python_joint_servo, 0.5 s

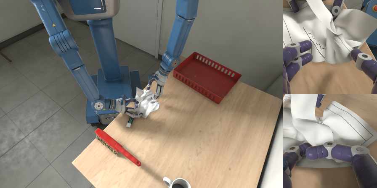R joints 66 -20 40 92 -54 -69, 501 194 17, 0 92 -39, 99 5 12, 31, tips 0 -39 146, 12 -20 112, -12 37 147. L joints 108 34 107 79 -17 -99, 433 273 55, 16 -42 -89, -97 -24 -6, 62, tips 0 43 145, 12 -37 147, -12 -36 147. Torso joints 689. Camera 997 153 799, -60 6 -80, 13 99 -2
right.servo_j([1.159, -0.357, 0.699, 1.610, -0.934, -1.207])
right.gripper.move(0.031)
right.move_thumb(0.000, -0.039, 0.146)
right.move_index(0.012, -0.020, 0.112)
right.move_middle(-0.012, 0.037, 0.147)
left.servo_j([1.886, 0.598, 1.862, 1.379, -0.293, -1.723])
left.gripper.move(0.062)
left.move_thumb(0.000, 0.043, 0.145)
left.move_index(0.012, -0.037, 0.147)
left.move_middle(-0.012, -0.036, 0.147)
torso.move(0.689)

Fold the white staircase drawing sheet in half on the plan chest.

right.servo_j([1.140, -0.354, 0.669, 1.583, -0.928, -1.166])
right.move_index(0.012, -0.020, 0.111)
right.move_middle(-0.012, 0.038, 0.147)
left.servo_j([1.792, 0.542, 1.795, 1.493, -0.352, -1.805])
left.gripper.move(0.057)
left.move_thumb(0.000, 0.037, 0.146)
left.move_middle(-0.012, -0.037, 0.147)
